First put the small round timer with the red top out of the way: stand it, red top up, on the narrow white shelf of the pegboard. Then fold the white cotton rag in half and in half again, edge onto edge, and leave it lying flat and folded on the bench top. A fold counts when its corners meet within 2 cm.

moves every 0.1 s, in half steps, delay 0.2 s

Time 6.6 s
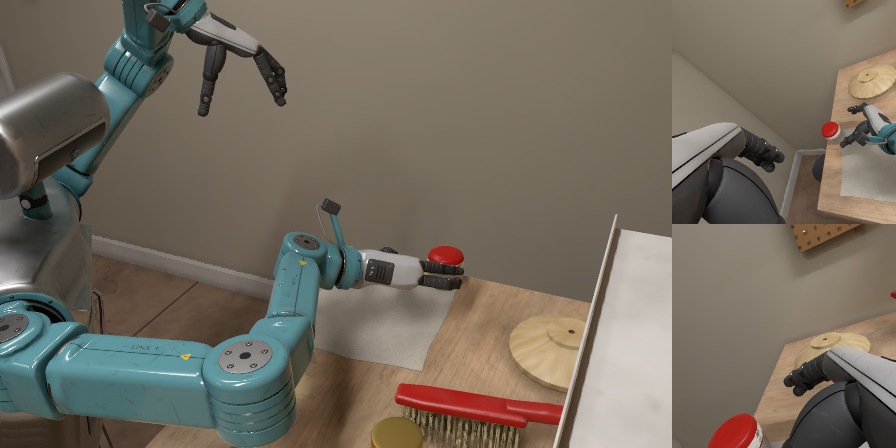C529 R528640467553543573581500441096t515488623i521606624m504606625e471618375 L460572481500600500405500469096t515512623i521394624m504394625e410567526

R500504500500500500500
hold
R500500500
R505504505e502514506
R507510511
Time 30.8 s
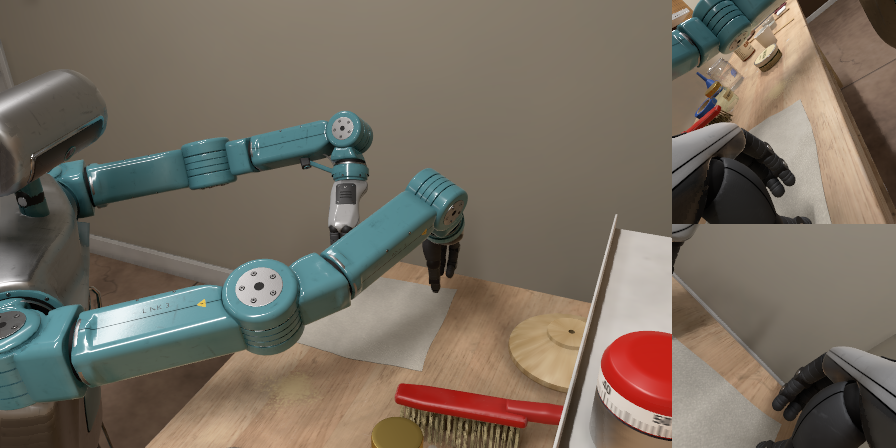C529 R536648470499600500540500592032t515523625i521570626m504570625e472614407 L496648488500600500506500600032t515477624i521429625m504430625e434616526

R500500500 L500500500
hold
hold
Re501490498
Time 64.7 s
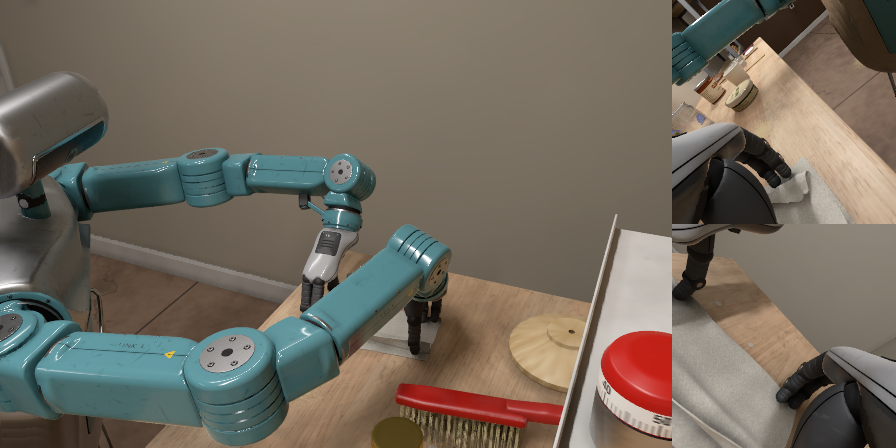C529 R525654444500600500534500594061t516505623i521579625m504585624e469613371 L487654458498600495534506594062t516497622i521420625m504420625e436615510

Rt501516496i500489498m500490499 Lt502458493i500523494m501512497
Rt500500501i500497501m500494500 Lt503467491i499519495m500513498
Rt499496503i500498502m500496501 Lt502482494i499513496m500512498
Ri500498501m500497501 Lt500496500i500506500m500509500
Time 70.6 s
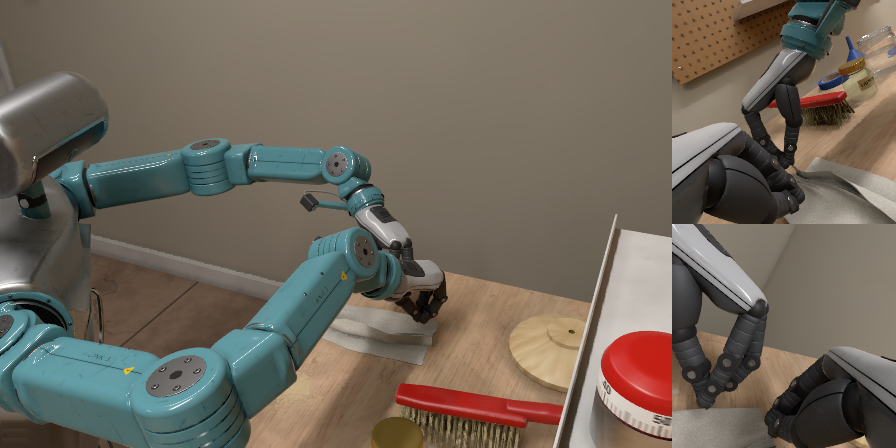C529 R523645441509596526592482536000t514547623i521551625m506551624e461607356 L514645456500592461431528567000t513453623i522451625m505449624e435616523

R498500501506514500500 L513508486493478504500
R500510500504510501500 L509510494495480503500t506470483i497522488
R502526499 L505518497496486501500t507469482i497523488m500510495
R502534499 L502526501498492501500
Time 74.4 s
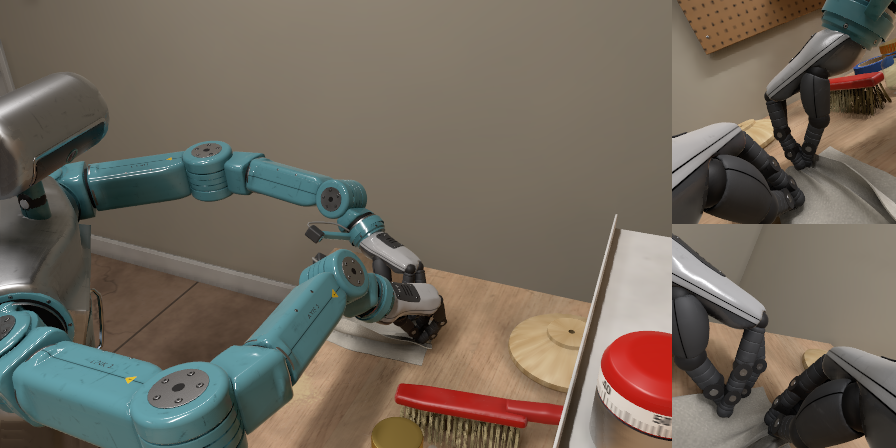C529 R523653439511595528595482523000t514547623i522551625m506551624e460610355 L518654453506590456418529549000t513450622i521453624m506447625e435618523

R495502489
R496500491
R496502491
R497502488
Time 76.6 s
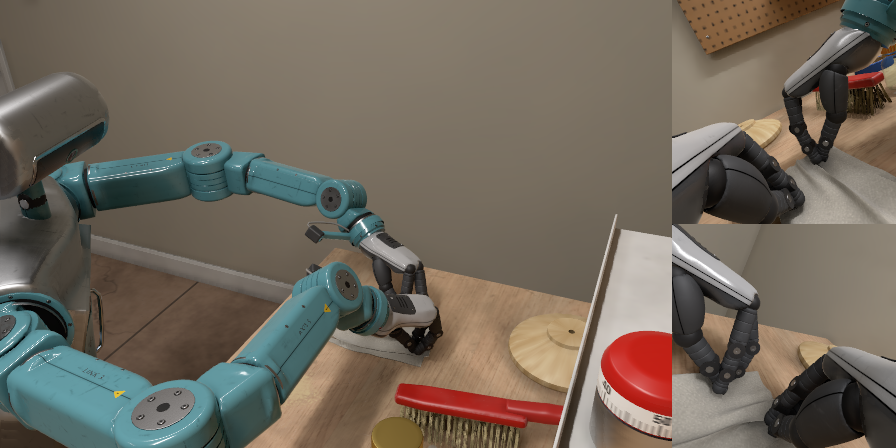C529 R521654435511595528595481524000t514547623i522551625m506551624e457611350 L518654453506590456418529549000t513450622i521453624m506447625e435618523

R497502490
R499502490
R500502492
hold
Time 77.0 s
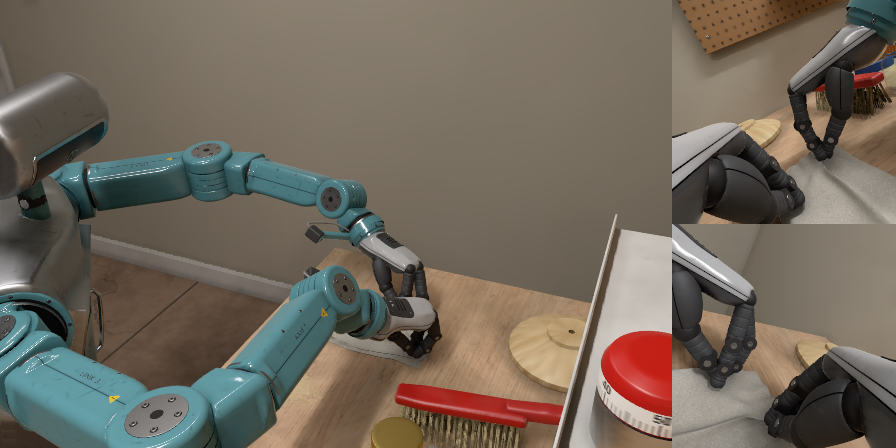C529 R520654433511595528595481524000t514547623i522551625m506551624e456612348 L518654453506590456418529549000t513450622i521453624m506447625e435618523

hold
hold
R502494499 L500498500
R502486499 L502490501
R502474499 L502478499
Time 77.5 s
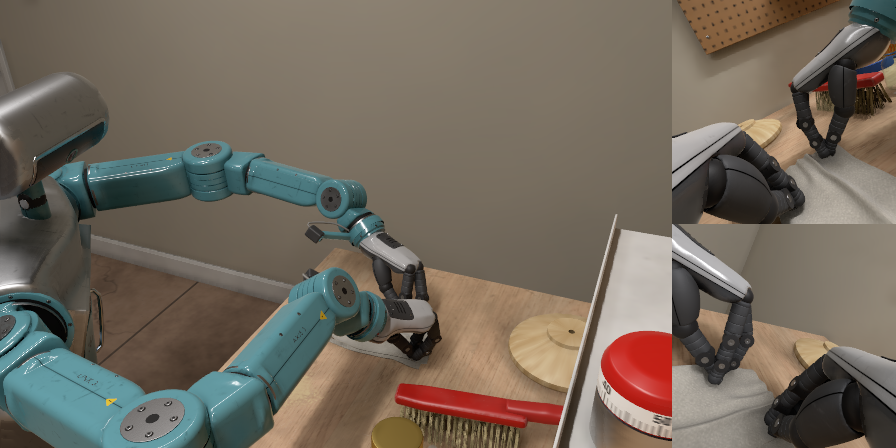C529 R520654432511595528595482524000t514547623i522551625m506551624e456612348 L518654453506590456418529549000t513450622i521453624m506447625e435618523

R498468501 L500472500i497522487
R496476501 L500476500
R497488503498500501500 L499484502501500502500
R493494506496500501500 L491492504
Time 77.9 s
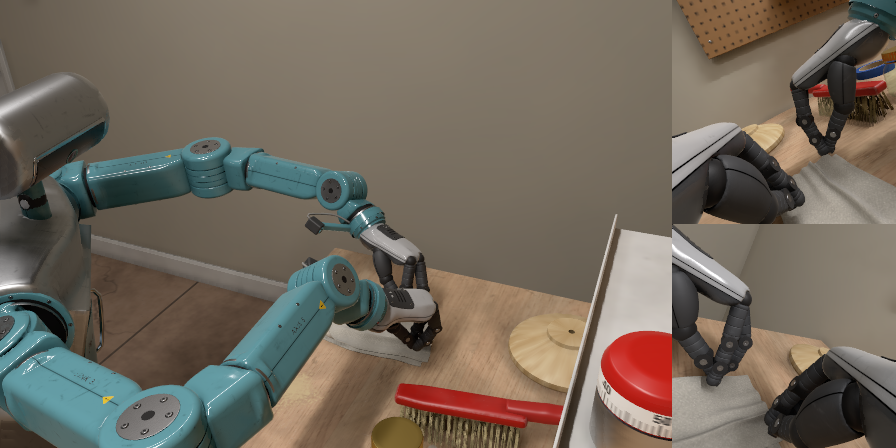C529 R520649432511595528595482523000t514547623i522551625m506551624e455610348 L519650453506590457418529549000t513450622i521454624m506447625e435616523

R488496509496500501500 L484494508501502502500i497519488
R481496515496498501500 L476496510501502502500
R475496517496498501500 L470496510501502504500
R468498521496498501500 L464496513i497519489
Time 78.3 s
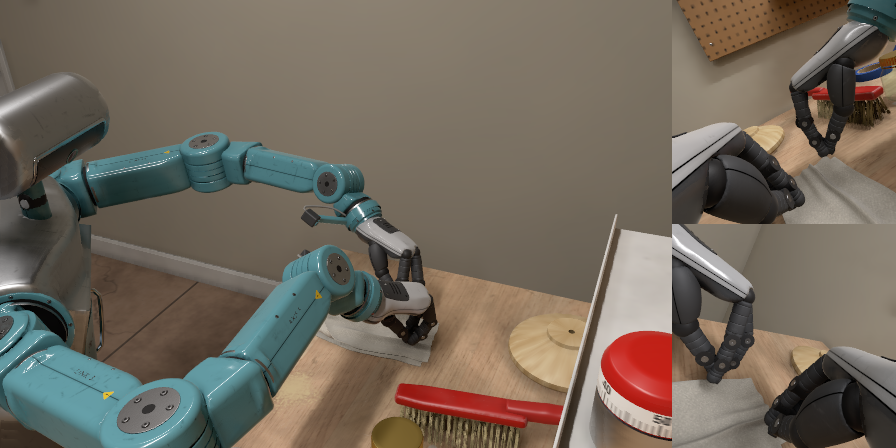C529 R518647433511596526596483524000t514547623i522551625m506551624e456609349 L516648454504590457418527549000t513450622i521454624m506447625e434615525

R463502524496498501500e505486511 L463496516501500502500e483474539
R460502527496498501500 L459500517501500504500
R458500530496500501500 L457500516501502504500
R458500530495500503500 L455500518
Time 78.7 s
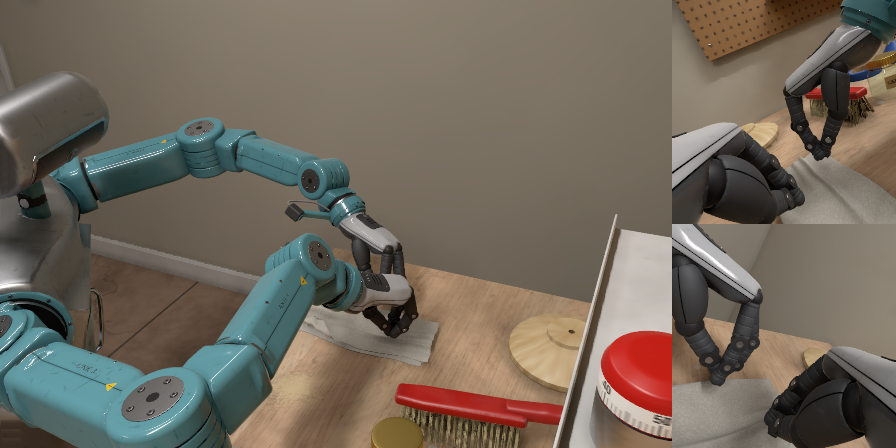C529 R511647438510597524595484526000t514547623i522551625m506551624e457607350 L509647457503591458417526550000t513450621i521453624m506447625e432610533

R460498529495498503500 L454496522501502504500
R458496530496498501500 L452496521
R458498530496498501500 L456496520503502503500
R463500526496498501500 L459498519
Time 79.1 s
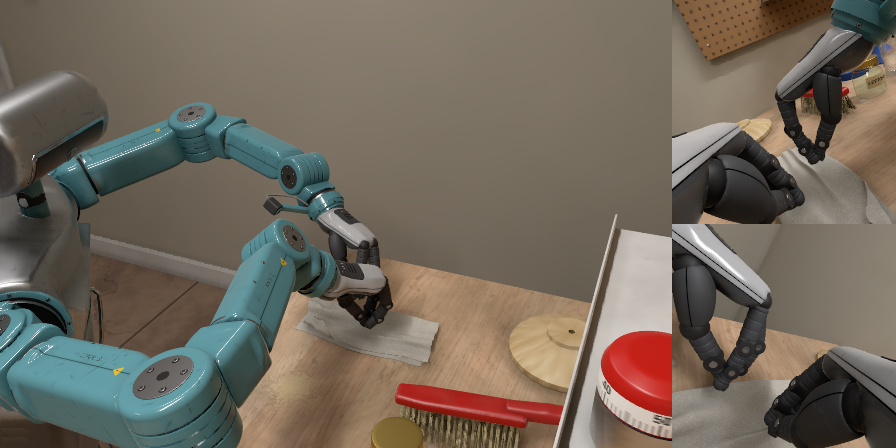C529 R502647444508598520595486527000t514547623i522551625m506551624e459605354 L499647461500591458417524551000t513450621i521453624m506447625e427606542

R467500525497498503500e509482525 L461496516501502504500e478480526
R469500523497498503500 L462498514
R472502518494500502500 L468500512501502504500
R479502514496500501500 L476500510
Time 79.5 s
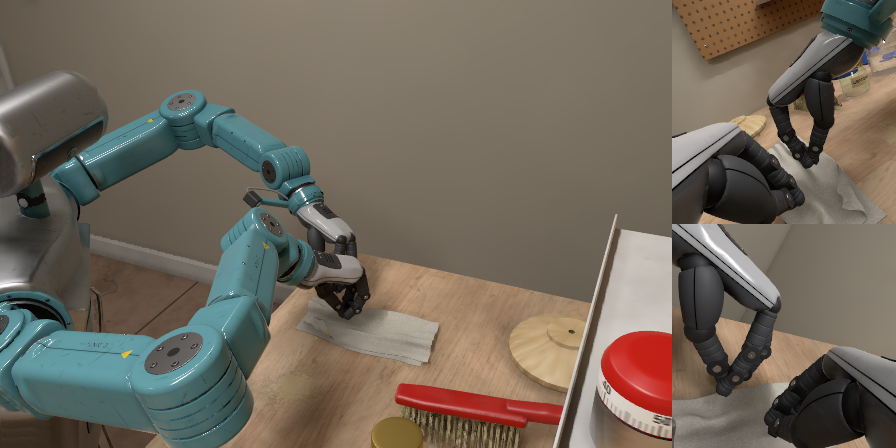C529 R494647449507598518595488529000t514547623i522551625m506551624e461602359 L490646465498591459417522552000t513450621i521453624m506447625e422602549

R484502510496498501500 L482500509501502504500
R489502507 L489502505
R495504503496498501500 L495506503
R501514502 L499518502
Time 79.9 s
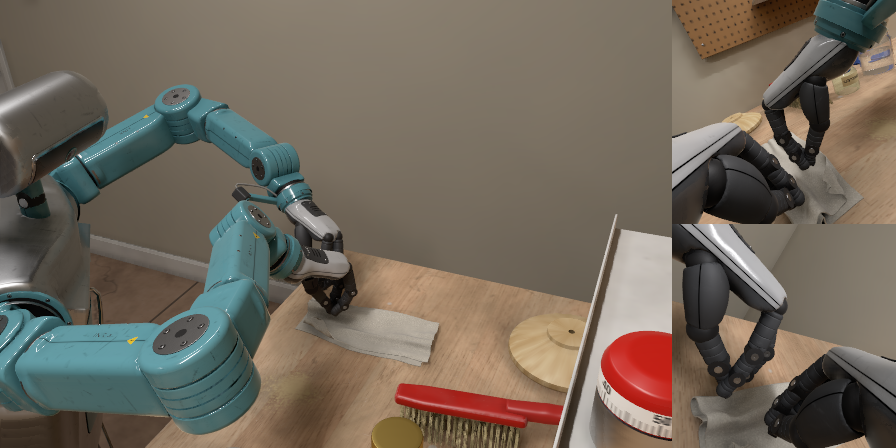C529 R490647452506599515595489530000t514547623i522551625m506551624e463600363 L485646467496591460417520553000t513450621i521453624m506447625e419600553

R502526501 L501528502
R502526499 L502528499
R502520499 L501520498
R502510499 L499510498
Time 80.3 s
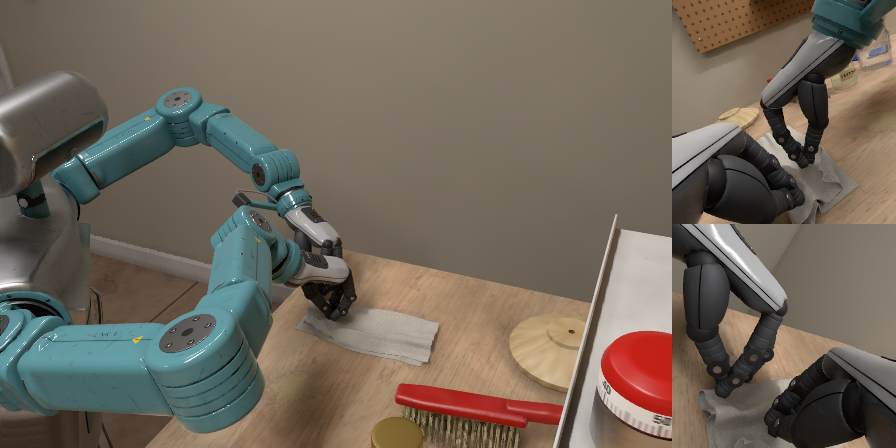C529 R490651452506599514595490530000t514547623i522551625m506551624e464601364 L485650468496592460417519553000t513450621i521453624m506447625e419602554

hold
Li496522488
hold
L500502500
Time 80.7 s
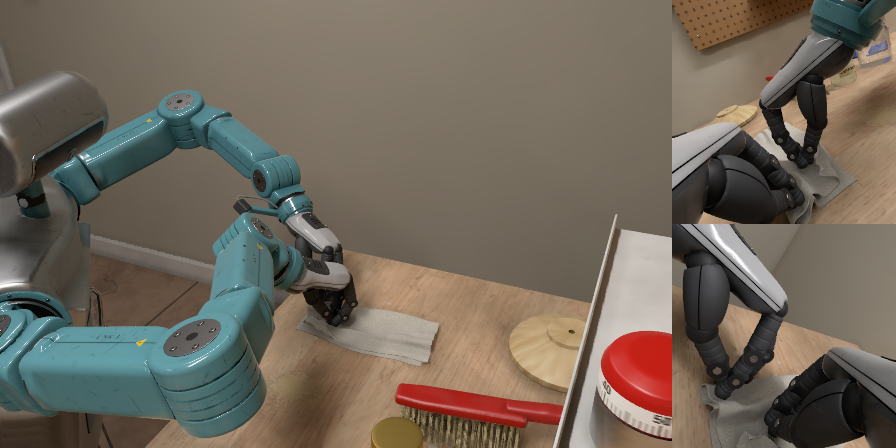C529 R490653452506599514595490530000t514547623i522551625m506551624e464602364 L485652467496591460417519553000t513450621i521453624m506447625e419603553

L500504500i496522488
L500508500
L500510500
L500510500
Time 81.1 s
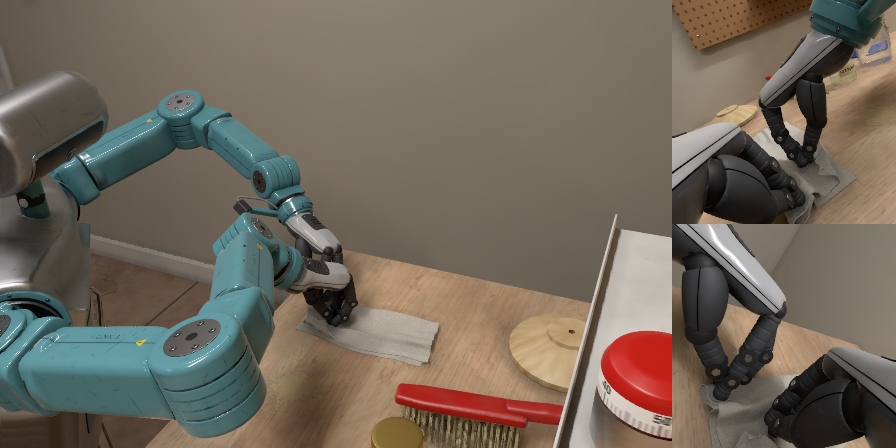C529 R490653452506599514595490530000t514547623i522551625m506551624e464602364 L485653467496592460417519553000t514450622i522454624m506447625e419603553

L500508500
L500506500
hold
R500502500
hold
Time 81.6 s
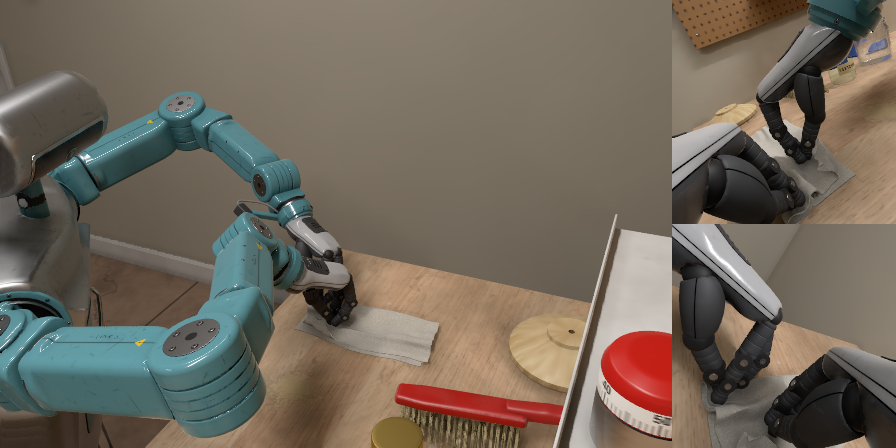C529 R490653452506599514595490530000t514547623i522551625m506551624e464602364 L485654467496591460417520553000t513450622i522454624m506447625e420604553

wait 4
R500504500
R496506499
R491506498
R489502499
R487500499
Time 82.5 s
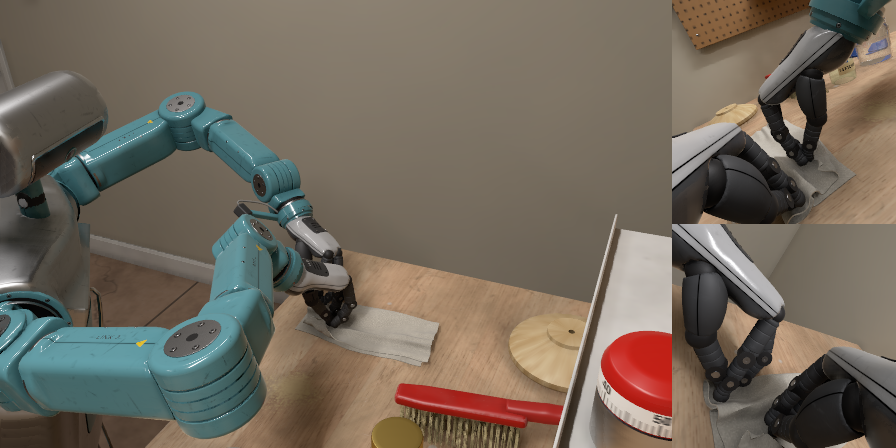C529 R489653452506599514595490530000t514547623i522551625m506551624e464603364 L485654467496591460417520553000t513450622i522454624m506447625e420604553

R488498501
R488500501
R488500501
R489500499e498492501
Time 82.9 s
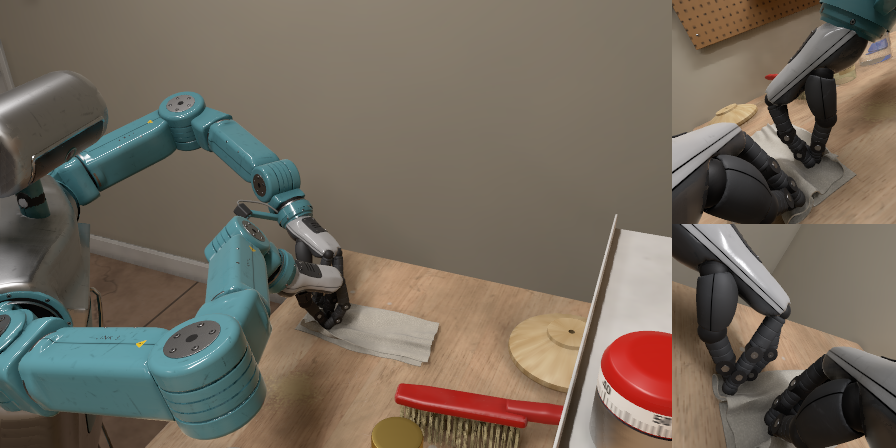C529 R487654452506599514595490530000t514547623i522551625m506551624e464603364 L485654467496591460417520553000t513450622i522454624m506447625e420604553

R489500499
R490502501
R488500501
R488500501
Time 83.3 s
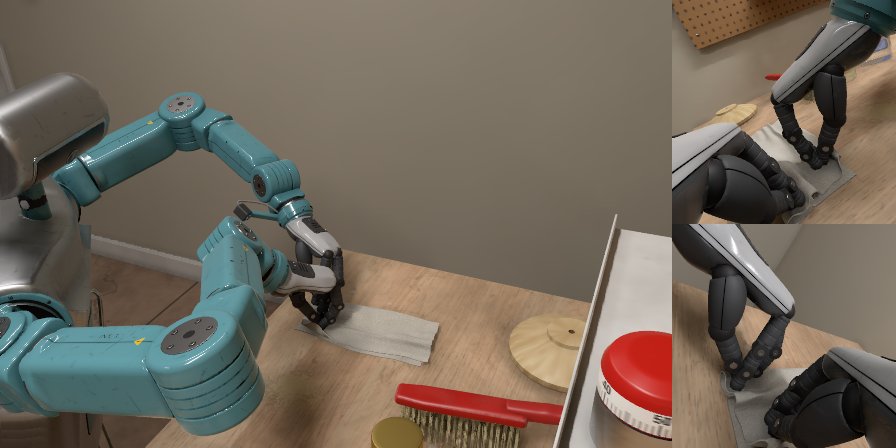C529 R484654452506599514595490530000t514547623i522551625m506551624e464602364 L485654467496591460417520553000t513450622i522454624m506447625e420604554

R490500503
R490502501
R489500499
R494500500
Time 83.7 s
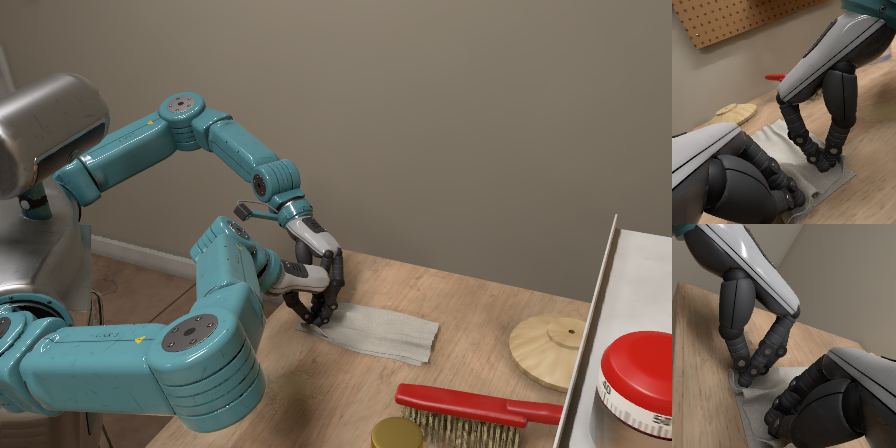C529 R482653452506599514595490530000t514547623i522551625m506551624e464601365 L485654467496591460417520553000t513450622i522454624m506447625e420604554

R498500501
hold
hold
hold
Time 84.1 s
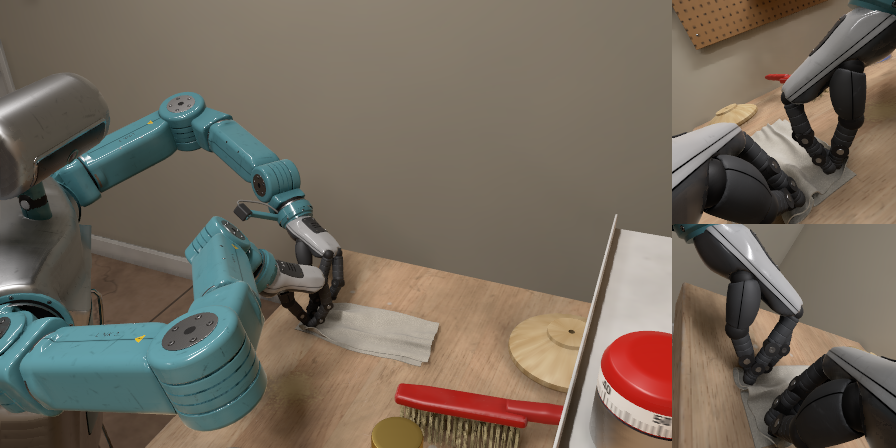C529 R480654452506599514595490530000t514547623i522551625m506551624e464601365 L485654467496591460417520553000t513450622i522454624m506447625e420604554

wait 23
R500502500
R500506500
R500506500
R500504500
R500504500
hold
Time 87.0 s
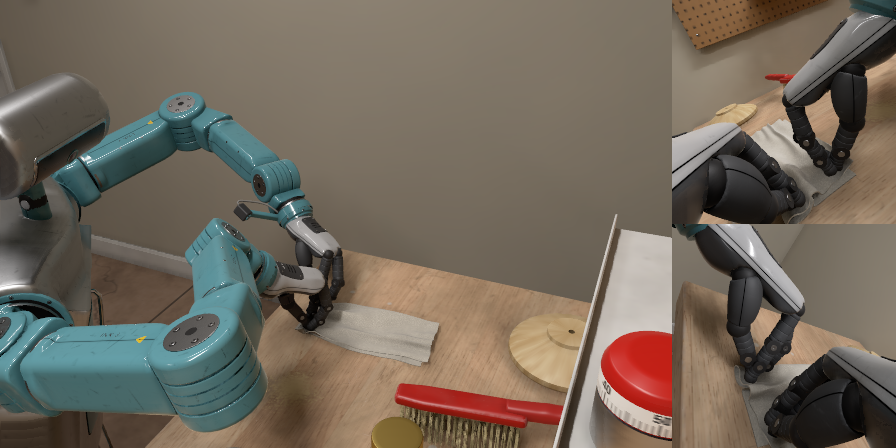C529 R480654452506599514595490530000t514547623i522551625m506551624e464601365 L485654467496591460417520553000t513450622i522454624m506447625e420604554

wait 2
R499502498
R497502495
R496502493
R496502491
R494502491
R494502491
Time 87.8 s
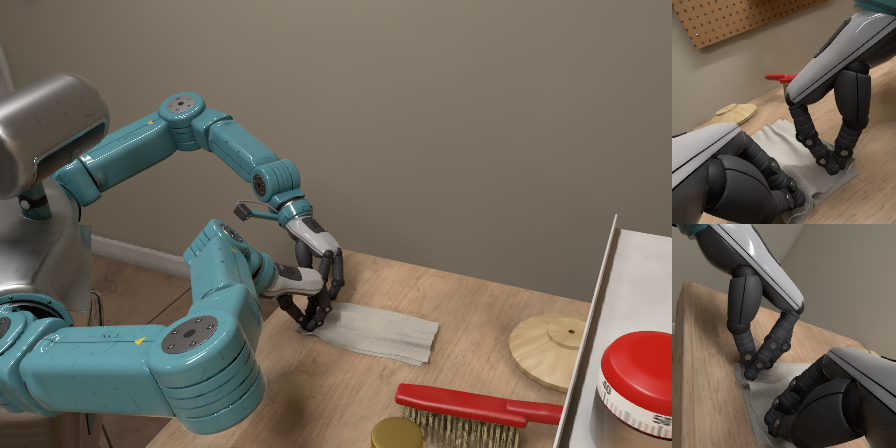C529 R480654451506599514595490530000t514547623i522551625m506551624e464602364 L485654467496591460417520553000t513450622i522454624m506447625e420604554

R496502493
R496502493
R494502491
R494502491
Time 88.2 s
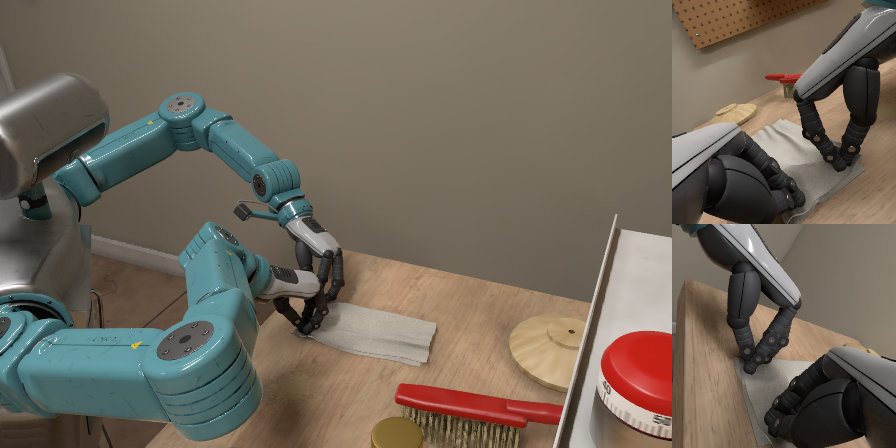C529 R479654450506599514595490530000t514547623i522551625m506551624e463602363 L485654467496591460417520553000t513450622i522454624m506447625e420604554

R497502495
hold
L501506502
hold
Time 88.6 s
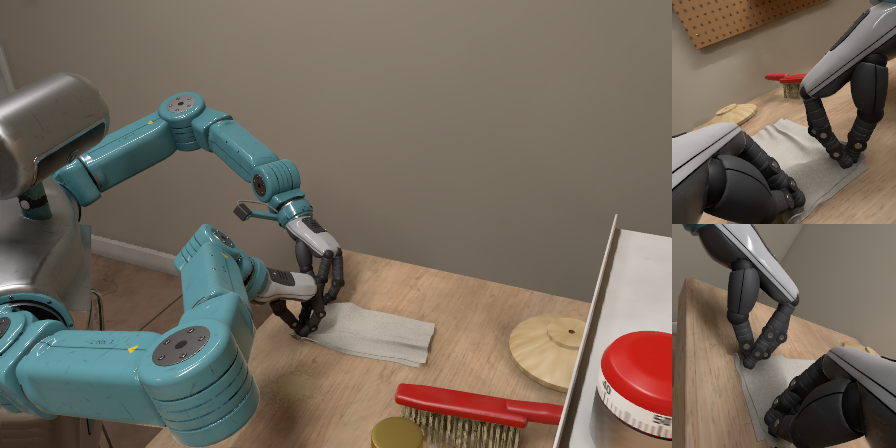C529 R477654448506599514595490530000t514547623i522551625m506551624e462602361 L485654467496591460417520553000t513450622i522454624m506447625e420604554

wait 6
R499492498 L501500502
R501480498 L499492502
R502468499 L501482502
R502464501 L501472502
R503464497 L502470501
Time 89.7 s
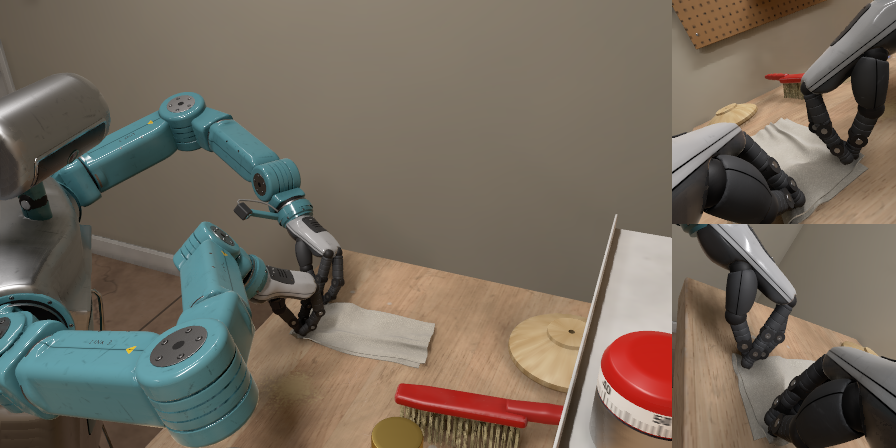C529 R477653448506599514595490530000t514547623i522551625m506551624e462601361 L484653468496592460417519553000t513450622i522454624m506447625e420604554

R506466490e486482485 L502472501
R511468479 L503474505
R517472469 L505474511t504483492i498511494m498508496
R522476459 L509478518
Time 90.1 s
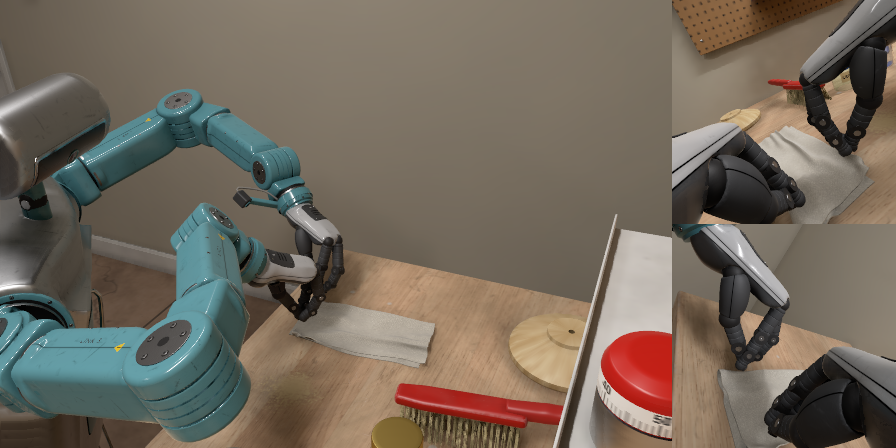C529 R478645447506599514595490530000t514547623i522551625m506551624e460598359 L485648468496592460417519553000t513450622i522454624m506447625e419602554

R527478452 L514480521t506475486i497518490m499512494
R526480448 L515482525t508473484i498519489m501512493e497498503
R526484450 L515484525t508474485m502512494
R522490459 L512488522i498517490m502511494
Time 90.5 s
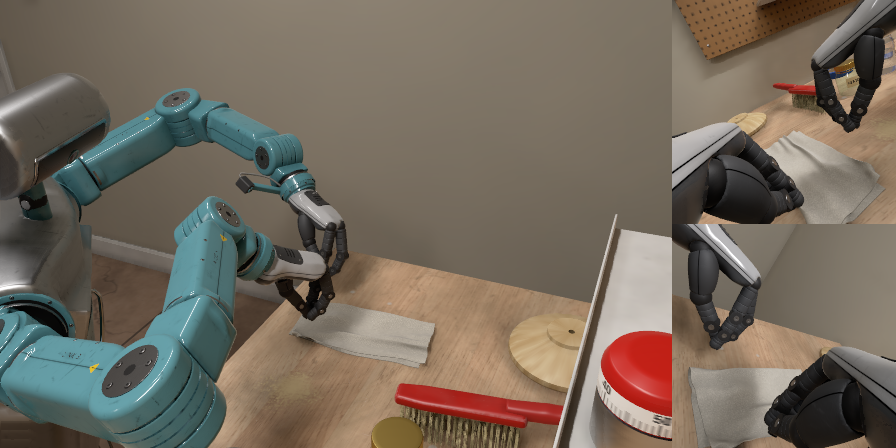C529 R483639439506599514595490530000t514547623i522551625m506551624e455600351 L487643471496592460417519553000t512450622i520454624m503447625e418602555

R517498469 L508494516t507473484i497518490m501512494
R510500483 L504498509m500513493
hold
L500500500i497518489
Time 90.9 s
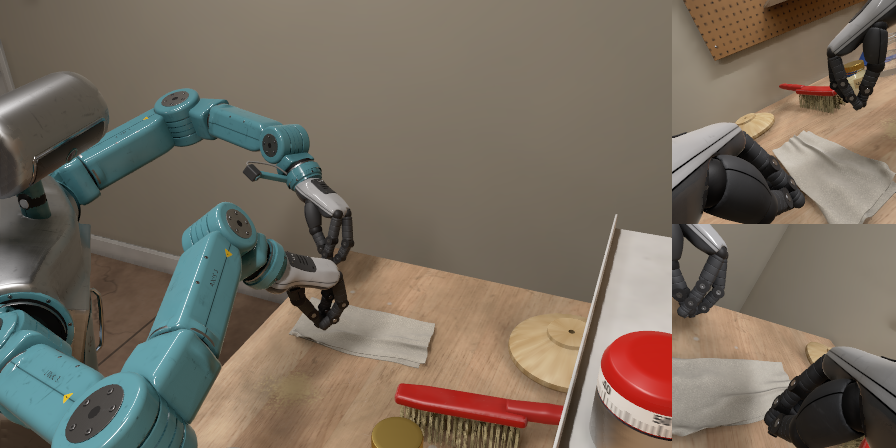C529 R487637430506599514595490531000t514547623i522551625m506551624e449603343 L489640476495591460417519553000t513449621i521455623m505447626e417603556

hold
L500500500t506474484
R498500509 L497500503499500498500t504485491i498509494m497508495
R496500518 L494500508500498494500t502509501i500491501m496495498
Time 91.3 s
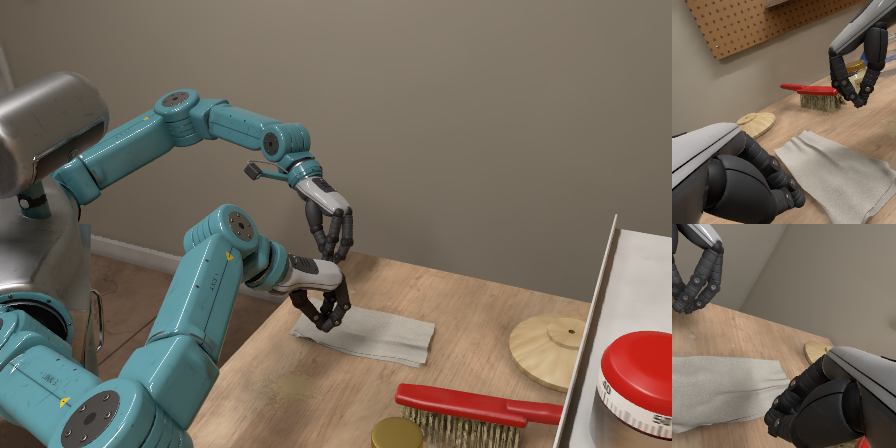C529 R488637429506599514595490530000t514547623i522551625m506551624e449604343 L489640476496591460417519553000t514449621i521455623m508446626e417603556

R496502526498500501500 L489500513499496488500t502525503i500478502m497484501
R495502530497500503500 L483500515498496484500t502526504i499476503m499485500
R495502536497500503500 L480502518498496484500t503524504i500482502m499490500
R496504538496502501500e523474541 L478502518497496482500i499492500
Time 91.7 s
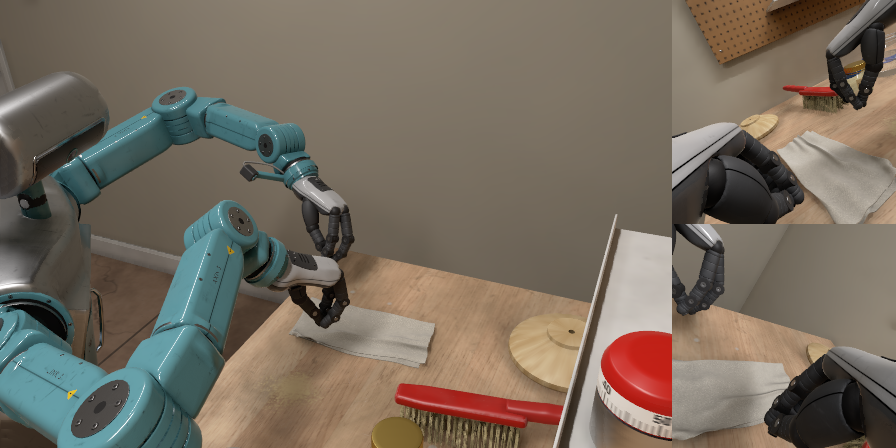C529 R487637432506599513595490531000t514547623i522551625m506551624e451602346 L488640478500591460418523552000t512452620i522450623m505440625e415602559

R497506538496500501500 L478504518497496480500t500504500
R497508538496500501500 L478504518497496480500
R497514536494500502500 L480508518497496480500
R498512532 L479506516497496480500
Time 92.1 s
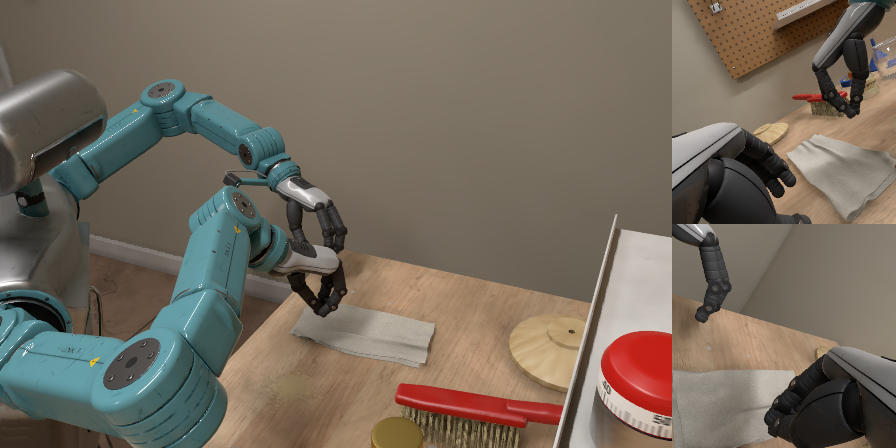C529 R486638440504599510595493530000t514547623i522551625m506551624e456597354 L484640481514590458420536549030t515475624i521430625m504430625e408599565

R495510528496500501500 L474504513497496482500
R494512526497500503500 L474504511497496482500
R496518526495500503500 L479504514497496480500
R497518521 L481504513497496480500
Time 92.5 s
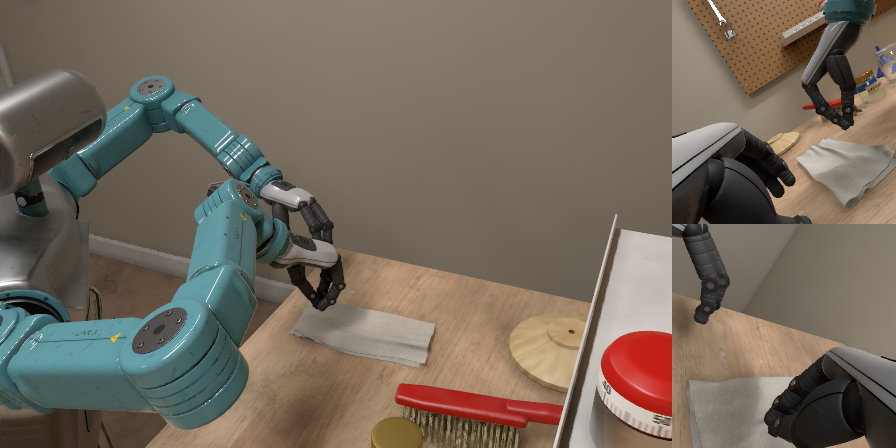C529 R485640447503600507595495530000t514547623i522551625m506551624e461596362 L480641485528586457425548545031t515476624i521430625m504430625e401601570

R498516517496500501500 L480506511497496480500
R500514515496500501500 L480508509497494480500
R501516512496500501500e505494519 L480512509497494480500
R500518508496500501500 L479516508496496478500
